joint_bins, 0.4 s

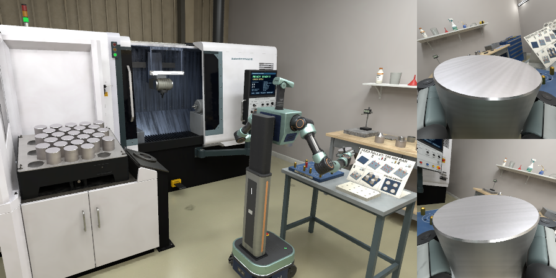R joints -15 43 108 138 -20 -29, 557 -284 278, 85 53 2, 49 -80 36, 77, tips 0 -51 144, 12 44 146, -12 43 146. L joints -14 43 108 137 -20 -28, 558 284 279, 85 -53 2, -48 -79 -37, 77, tips 0 51 145, 12 -44 146, -12 -43 146. Torso joints 810. Base. Camera -1526 -1540 926, 51 82 -25, 85 -52 2

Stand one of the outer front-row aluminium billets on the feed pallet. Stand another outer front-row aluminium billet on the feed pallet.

162 69 112 15 92 218 126 128 128 128 128 128 128 128 128 128 162 69 112 16 91 216 126 128 128 128 128 128 128 128 128 128 128 128 128 128
